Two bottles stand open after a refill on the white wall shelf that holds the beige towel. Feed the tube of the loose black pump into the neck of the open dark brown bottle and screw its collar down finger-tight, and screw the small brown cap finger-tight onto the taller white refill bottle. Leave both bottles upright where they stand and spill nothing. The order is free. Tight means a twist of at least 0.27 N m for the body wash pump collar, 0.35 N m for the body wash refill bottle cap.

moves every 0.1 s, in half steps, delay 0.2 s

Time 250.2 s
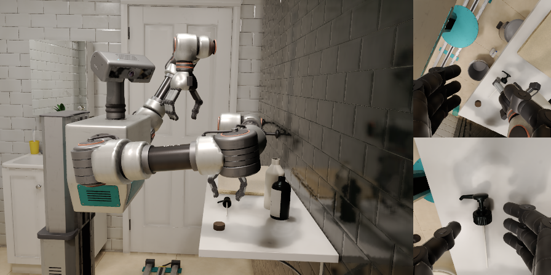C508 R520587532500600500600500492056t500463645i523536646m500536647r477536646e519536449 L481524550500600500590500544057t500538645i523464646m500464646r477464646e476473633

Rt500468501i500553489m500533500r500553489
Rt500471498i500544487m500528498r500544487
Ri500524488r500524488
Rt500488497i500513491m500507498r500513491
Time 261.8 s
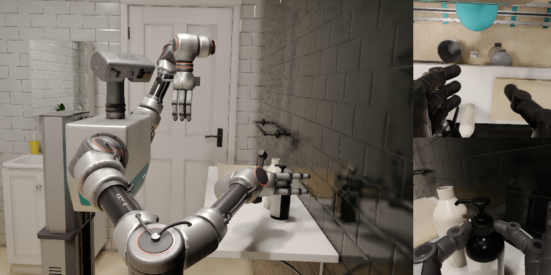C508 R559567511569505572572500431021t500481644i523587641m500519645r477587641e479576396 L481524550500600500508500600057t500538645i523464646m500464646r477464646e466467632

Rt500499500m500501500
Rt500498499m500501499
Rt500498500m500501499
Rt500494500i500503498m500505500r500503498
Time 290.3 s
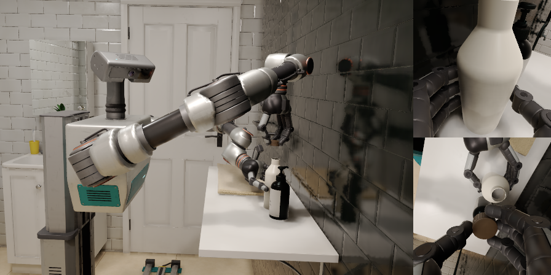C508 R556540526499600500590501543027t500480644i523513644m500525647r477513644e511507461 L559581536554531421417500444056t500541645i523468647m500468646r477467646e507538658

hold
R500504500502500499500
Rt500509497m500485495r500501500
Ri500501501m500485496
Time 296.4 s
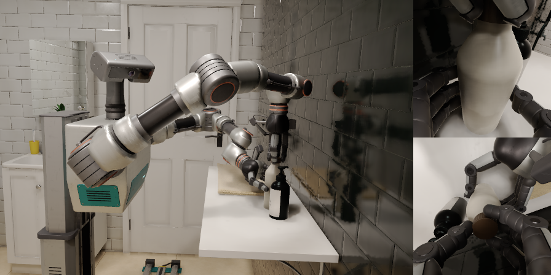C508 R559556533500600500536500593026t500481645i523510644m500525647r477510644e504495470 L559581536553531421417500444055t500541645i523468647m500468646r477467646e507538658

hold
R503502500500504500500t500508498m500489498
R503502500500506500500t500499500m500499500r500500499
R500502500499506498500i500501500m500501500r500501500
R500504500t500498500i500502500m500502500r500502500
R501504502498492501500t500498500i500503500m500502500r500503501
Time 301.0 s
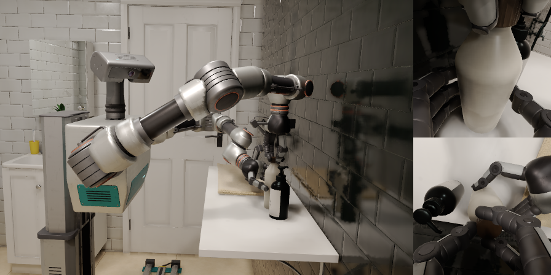C508 R560556533500600500478500598025t500486643i523501641m500529648r477503642e507499468 L559581536553530421417500445055t500540644i523468647m500467647r477467647e506538658

hold
R503500500500506500500
R503500500500526500500
R501500502499542498500 Lt500466490i500521494r500521495
R501500502499532498500
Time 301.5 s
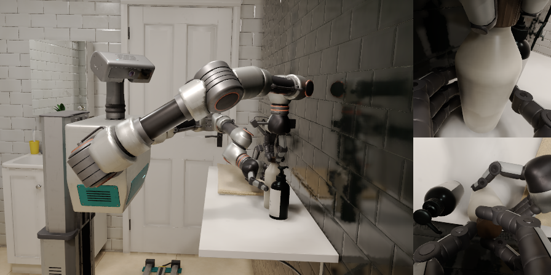C508 R560556533499600501485499599025t500487643i523501641m500529648r477502642e507499468 L559581536552530420417499445055t500540644i523467647m500467647r477466647e506538658

Ri500505503m500462485
hold
Rt500523487i500506503r500497498
R502502499499506498500t500518491i500505502m500476493
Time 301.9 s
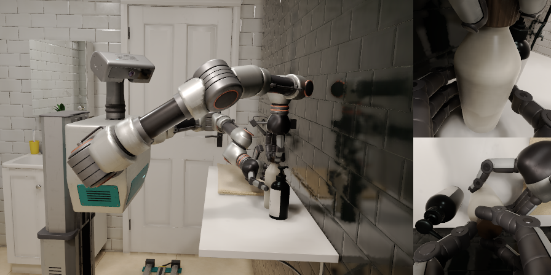C508 R560556533500600500498500600025t500487643i523501641m500530648r477502642e507498469 L559581536552530420416499445055t500539644i523467647m500466647r477466647e506537658

Rt500506498i500502501m500489498r500499500
R501500502499508498500t500499500i500501500m500501500r500502501
R501500502500510500500i500502500r500503501
R501500502500508500500t500498500i500503501m500501500r500504501 L502502499502496499500t500474495i500517496m500517496r500517497
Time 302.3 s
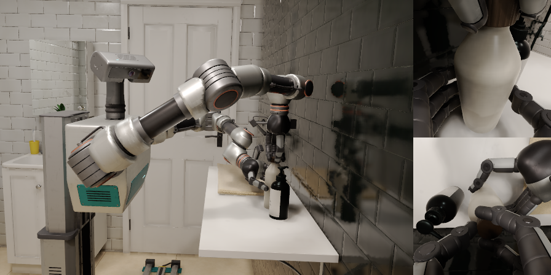C508 R560556533500600500499500600027t500486643i523500641m500531648r477501641e506498468 L559581536552531420416499445055t500539644i523467647m500466647r477466647e506537658

R501498502t500498500i500505502m500502500r500504501 Lt500491499i500506499m500506499r500506499
R501492502t500494500i500512503m500504499r500510502 Lt500501500i500499500m500499500r500499500
R500472500500502500500t500486501i500527505m500508499r500523503 L499502498502496499500t500501500i500499500r500498500
R496450495t500479501i500538505m500512499r500534503 Lt500501500i500498500m500498500r500498500
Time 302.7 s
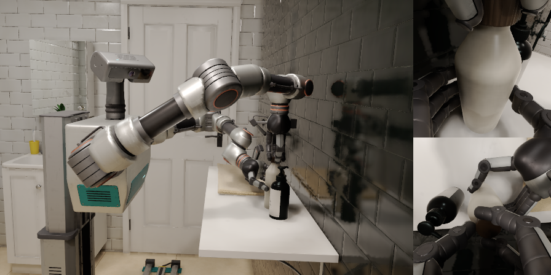C508 R560556533500600500503500600032t500483643i523501640m500533648r477504642e506498469 L560581536553531421417500444057t500540644i523466647m500466647r477466647e506538658

R484438482i500534503m500510499r500531502e476466491 Lt500501500i500498500m500498500r500498500
R470438463i500518501m500505499r500517501 L497498503t500505500i500492500m500493500r500493500
R458442444i500504500m500500499r500505500 L488496516t500512500i500487500m500487500r500488500
R452450433498500501500m500497500r500499501 L478494530t500516501i500483500m500483500r500484500
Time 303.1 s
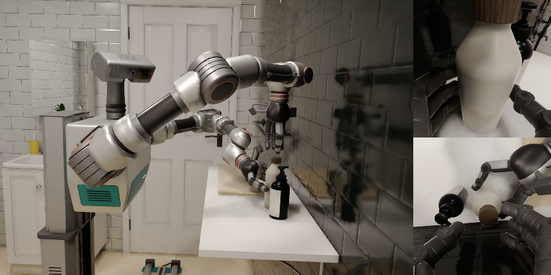C508 R557543529500600500504500600062t500464644i523539646m500544647r477538646e501491466 L559581536555531422418500442063t500543644i523463647m500463647r477462647e506539659

R455462443i500498501m500496500 L466492546i500485500m500485500r500485500
R467474460m500495500 L461490558t500507500r500490499
R483486480m500495500 L467492553m500495499
R495496494 L476494537
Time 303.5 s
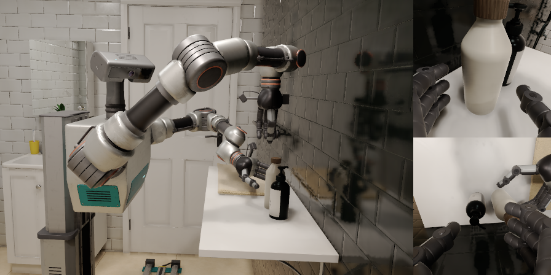C508 R548535518501600500504500600061t500462644i523537646m500541647r477537647e495486455 L554580544555531422418501442092t500556645i523447647m500447647r477447647e501539665

R502500499 L489498518
hold
hold
hold
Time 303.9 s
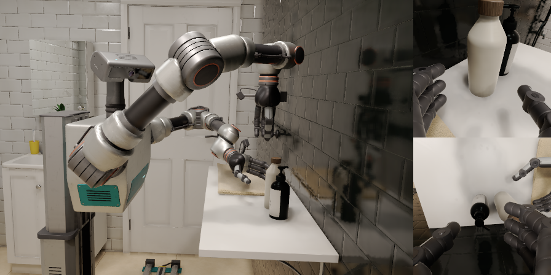C508 R547534516500600500504500600058t500462644i523537647m500537647r477537647e493484452 L549579551555531422418501442096t500557645i523444647m500444646r477444646e493538672

hold
hold
hold
hold
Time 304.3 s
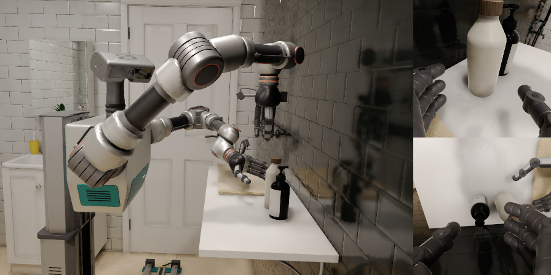C508 R547534516500600500504500600058t500462644i523537647m500537647r477537647e493484453 L549579550555531422418501442096t500557645i523444647m500444646r477444646e493537672

hold
hold
hold
hold
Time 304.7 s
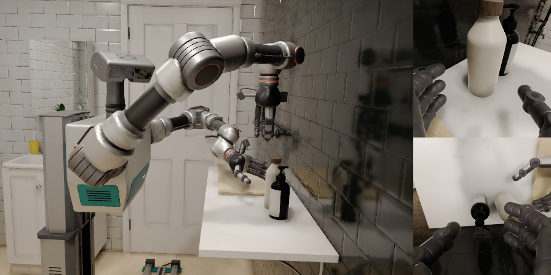C508 R547534516500600500504500600058t500462644i523537647m500537647r477537647e493484453 L549579550555531422418501442096t500557645i523444647m500444646r477444646e493537672

hold
hold
hold
hold
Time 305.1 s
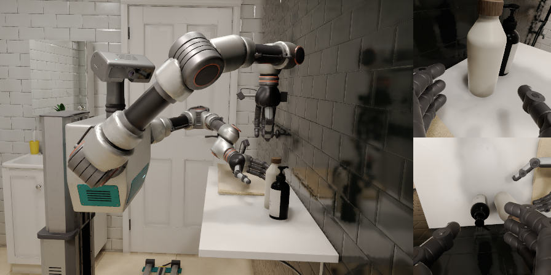C508 R547534516500600500504500600058t500462644i523537647m500537647r477537647e493484453 L549579550555531422418500442096t500557645i523444647m500444646r477444646e493537672

done
